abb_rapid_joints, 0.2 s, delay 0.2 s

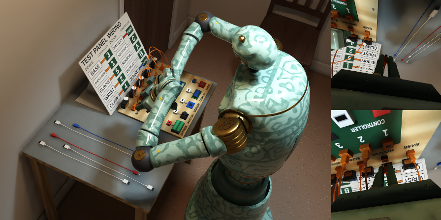R joints 102 19 -119 105 63 -80 130, 561 -65 62, 60 0 -80, 0 100 0, 12. L joints 71 31 -65 129 87 -138 128, 498 113 178, 58 1 -81, -1 100 1, 12. Torso joints 230. Base. Camera 45 1099 1433, 21 -62 -76, -90 -42 9
T_ROB_R: MoveAbsJ [101.8,18.7,-119.0,105.3,62.5,-79.9,129.7], vmax, fine, tool0;
T_ROB_R: g_MoveTo 11.9;
T_ROB_L: MoveAbsJ [70.5,30.9,-64.9,129.5,87.0,-138.2,128.4], vmax, fine, tool0;
T_ROB_L: g_MoveTo 11.9;
Set_torso [230.2];
Set_base [0.0,0.0,0.0];

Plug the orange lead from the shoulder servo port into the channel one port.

T_ROB_R: MoveAbsJ [101.4,18.8,-119.0,105.1,62.0,-79.6,129.6], vmax, fine, tool0;
T_ROB_R: g_MoveTo 0.0;
T_ROB_L: MoveAbsJ [70.8,30.8,-65.0,129.4,87.5,-138.4,128.9], vmax, fine, tool0;
T_ROB_L: g_MoveTo 0.0;
